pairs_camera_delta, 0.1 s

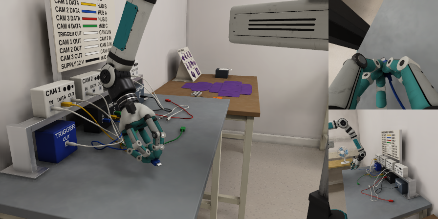R -27 121 750, 45 86 -25, -51 48 71, 16, tips 0 -11 143, 7 -1 141, 15 11 144, -14 11 144, -8 -2 142. Base. Camera 401, 0 -96 -29

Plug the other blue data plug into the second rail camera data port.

position x=+1 y=-43 z=+31 rotation rx=-0.7 ry=+15.3 rz=+3.9 grip=-16 thumb thumb_x=+0 thumb_y=+7 thumb_z=-5 index index_x=-10 index_y=+2 index_z=-7 middle middle_x=-14 middle_y=-11 middle_z=-10 ring ring_x=+14 ring_y=-11 ring_z=-10 little little_x=+12 little_y=+3 little_z=-8 | base forward=+0 left=+0 turn_left=+0.0
